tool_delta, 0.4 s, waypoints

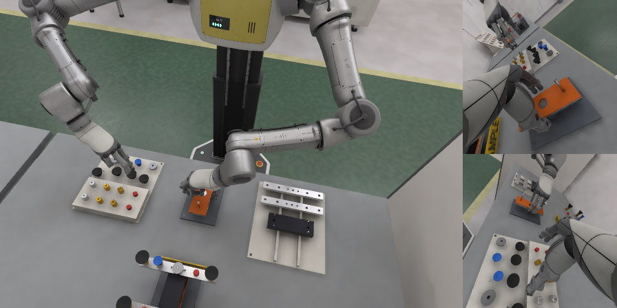R -333 728 504, 0 100 0, 83 0 -55, 104, tips 9 -10 133, 26 112 135, 6 113 135, -11 43 72. L -53 801 435, -3 100 -1, 98 3 -18, 69, tips 12 -7 134, 26 -92 135, 7 -93 135, -11 -44 66. Base. Camera 860, 4 80 60, 100 -5 0

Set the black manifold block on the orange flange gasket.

R500500500500500500500t500500500m500500500r500500500 L500504486500500497499t500500500i500499500m500499500r500500505 B500500500
